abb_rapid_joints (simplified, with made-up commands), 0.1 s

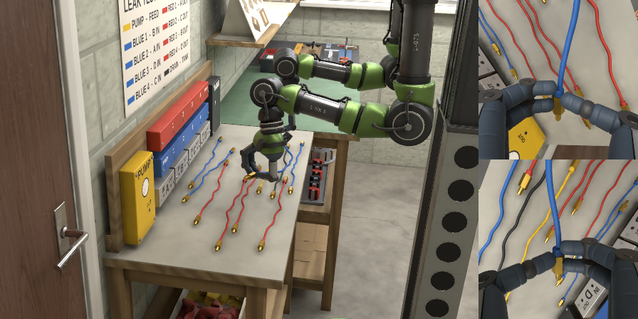R joints -13 -11 110 -10 -113 -28, 411 -149 990, 34 21 -92, 71 58 40, 5, tips 0 -11 125, 12 10 130, -12 11 130. L joints -8 -12 112 -11 -113 -30, 409 173 994, 35 -19 -92, -74 54 -39, 4, tips 0 11 126, 12 -10 131, -12 -11 130. Torso joints 837. Base. Camera 178 1476 1614, 19 -90 -40, -98 -21 2
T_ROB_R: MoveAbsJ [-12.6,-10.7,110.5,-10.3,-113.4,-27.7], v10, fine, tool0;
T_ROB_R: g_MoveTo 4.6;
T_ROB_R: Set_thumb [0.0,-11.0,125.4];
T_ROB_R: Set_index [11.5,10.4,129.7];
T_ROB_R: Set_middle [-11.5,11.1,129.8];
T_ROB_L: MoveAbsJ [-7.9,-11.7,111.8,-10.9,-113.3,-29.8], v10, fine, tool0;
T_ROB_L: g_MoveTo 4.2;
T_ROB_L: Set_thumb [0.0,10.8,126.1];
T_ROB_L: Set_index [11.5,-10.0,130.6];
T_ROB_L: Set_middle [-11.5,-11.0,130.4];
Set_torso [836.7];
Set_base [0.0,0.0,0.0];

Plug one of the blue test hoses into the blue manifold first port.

T_ROB_R: MoveAbsJ [-12.2,-11.0,110.6,-10.4,-112.9,-28.0], v300, fine, tool0;
T_ROB_R: g_MoveTo 0.0;
T_ROB_R: Set_thumb [0.0,-3.1,121.2];
T_ROB_R: Set_index [11.5,2.1,124.8];
T_ROB_R: Set_middle [-11.5,2.9,124.9];
T_ROB_L: MoveAbsJ [-8.3,-11.7,111.9,-10.9,-113.4,-29.4], v300, fine, tool0;
T_ROB_L: g_MoveTo 0.0;
T_ROB_L: Set_thumb [0.0,1.9,121.1];
T_ROB_L: Set_index [11.5,-1.2,125.2];
T_ROB_L: Set_middle [-11.5,-1.9,125.1];
Set_base [0.0,53.1,0.1];
